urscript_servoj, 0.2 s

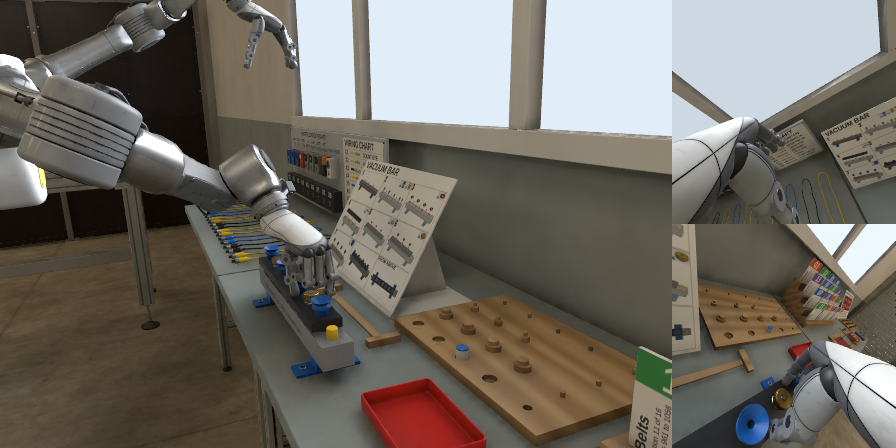R joints 19 85 -47 128 37 -91 127, 476 -524 92, 1 1 -100, 32 -95 0, 33, tips 13 16 134, 17 84 136, 7 47 80, -11 43 71. L joints 111 36 -67 69 -102 90 -124, 674 -30 506, 0 0 -100, -100 0 0, 104, tips 9 10 133, 25 -112 135, 6 -113 135, -11 -113 131. Torso joints 756. Camera 85 -1242 415, 51 82 -24, 84 -54 -5
servoj([0.3266, 1.4906, -0.8142, 2.2386, 0.6481, -1.5833, 2.2147]) # right
rq_move(174) # right
set_thumb([0.013, 0.016, 0.134]) # right
set_index([0.017, 0.084, 0.136]) # right
set_middle([0.007, 0.047, 0.080]) # right
set_ring([-0.011, 0.043, 0.071]) # right
servoj([1.9369, 0.6358, -1.1622, 1.2079, -1.7835, 1.5725, -2.1626]) # left
rq_move(0) # left
set_thumb([0.009, 0.010, 0.133]) # left
set_index([0.025, -0.112, 0.135]) # left
set_middle([0.006, -0.113, 0.135]) # left
set_ring([-0.011, -0.113, 0.131]) # left
set_torso([0.756])

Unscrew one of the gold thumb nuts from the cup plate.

servoj([0.3268, 1.4891, -0.8162, 2.2420, 0.6413, -1.5897, 2.2187]) # right
rq_move(173) # right
set_thumb([0.013, 0.017, 0.134]) # right
